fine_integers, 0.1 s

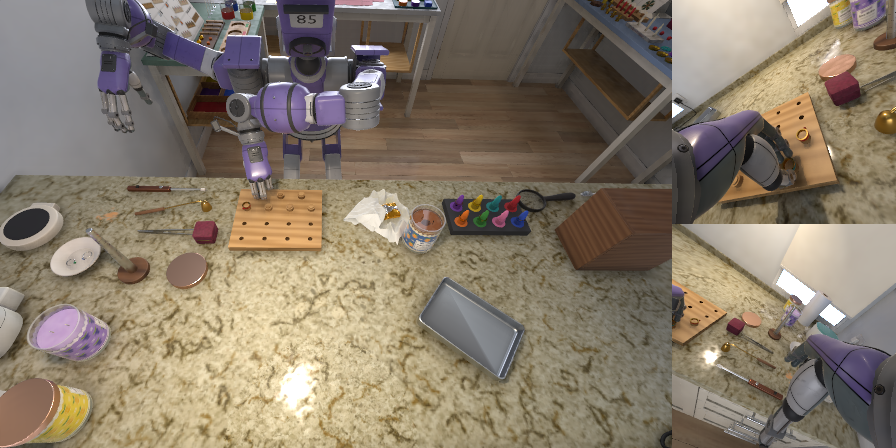R 297 -437 207, 0 0 -100, 99 -12 0, 96, tips 15 -12 123, 21 106 124, 4 106 125, -13 107 122. L 422 -147 42, 0 0 -100, -97 -26 0, 17, tips 15 -30 124, 24 -62 126, 6 -62 125, -10 -40 66. Base. Camera 1003 16 694, -57 6 -82, 5 100 4
29731,-43735,20687,23526,20820,87,9600,1497,-1199,12308,2110,10567,12423,397,10627,12531,-1252,10671,12162,42201,-14685,4230,24888,-19140,-47,1712,1510,-2965,12446,2382,-6179,12562,599,-6175,12532,-973,-4002,6610,0,0,0

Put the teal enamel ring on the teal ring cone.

29718,-43718,20665,23525,20820,86,9600,1493,-1193,12310,2112,10562,12425,393,10622,12532,-1256,10666,12164,42157,-14668,3767,24885,-19143,-47,85,1509,-3226,12400,2378,-5913,12555,598,-5961,12518,-976,-3975,6556,2,21,0
